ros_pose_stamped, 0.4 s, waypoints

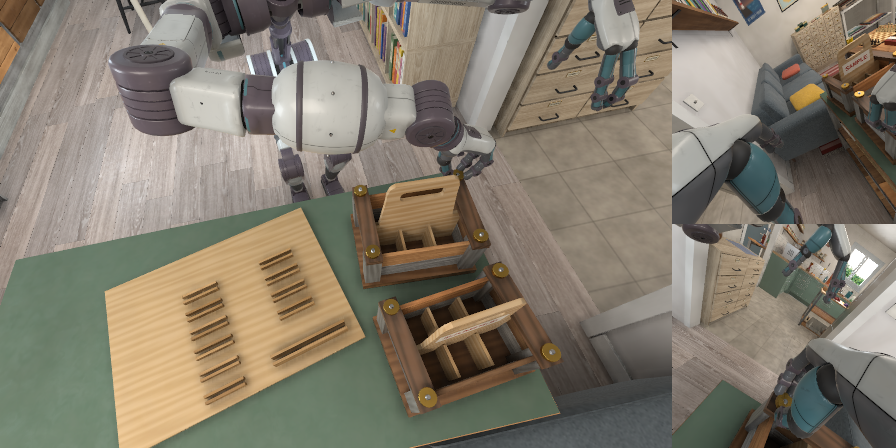R 715 231 915, -1 2 -100, 13 99 2, 18, tips 18 37 153, 34 72 154, 10 79 155. L 679 498 1046, 0 0 -100, -100 -1 0, 119, tips 21 14 152, 30 -130 154, 6 -130 154. Camera 1088 -155 1523, -49 11 -86, 34 94 -7
right_pose: {position: {x: 0.7155, y: 0.2313, z: 0.9145}, orientation: {x: -0.065, y: -0.998, z: -0.011, w: 0.006}}
right_gripper: {position: 0.0178}
right_thumb: {thumb_x: 0.0184, thumb_y: 0.0373, thumb_z: 0.1527}
right_index: {index_x: 0.0336, index_y: 0.0721, index_z: 0.1540}
right_middle: {middle_x: 0.0099, middle_y: 0.0788, middle_z: 0.1545}
left_pose: {position: {x: 0.6794, y: 0.4982, z: 1.0456}, orientation: {x: -0.709, y: 0.705, z: 0.001, w: 0.003}}
left_gripper: {position: 0.1190}
left_thumb: {thumb_x: 0.0214, thumb_y: 0.0135, thumb_z: 0.1519}
left_index: {index_x: 0.0299, index_y: -0.1296, index_z: 0.1536}
left_middle: {middle_x: 0.0058, middle_y: -0.1301, middle_z: 0.1545}

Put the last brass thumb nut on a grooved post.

right_pose: {position: {x: 0.7178, y: 0.2278, z: 0.9152}, orientation: {x: -0.287, y: -0.958, z: -0.007, w: 0.004}}
right_gripper: {position: 0.0027}
right_thumb: {thumb_x: 0.0223, thumb_y: 0.0586, thumb_z: 0.1467}
right_index: {index_x: 0.0318, index_y: 0.0637, index_z: 0.1510}
right_middle: {middle_x: 0.0089, middle_y: 0.0659, middle_z: 0.1495}
left_pose: {position: {x: 0.6794, y: 0.4985, z: 1.0458}, orientation: {x: -0.709, y: 0.705, z: 0.001, w: 0.003}}
